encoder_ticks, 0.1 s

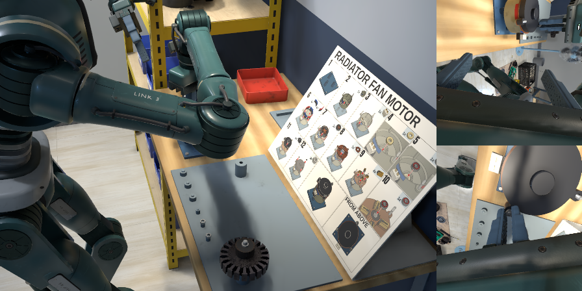R joints 73 20 -76 111 -103 103 147, 368 -24 126, 0 0 -100, 86 51 0, 9. L joints 127 113 -131 134 -59 63 -172, 289 247 178, 19 -79 -59, -24 -62 75, 110. Torso joints 430. Base. Camera 139 -965 711, 24 78 -57, 96 -29 1
2878,2275,1180,3311,881,3216,3718,9,3498,3338,555,3573,1372,2770,87,110,430,0,0,2048

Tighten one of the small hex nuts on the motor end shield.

2877,2274,1181,3311,880,3217,3734,7,3498,3338,554,3572,1372,2770,87,110,430,0,0,2048
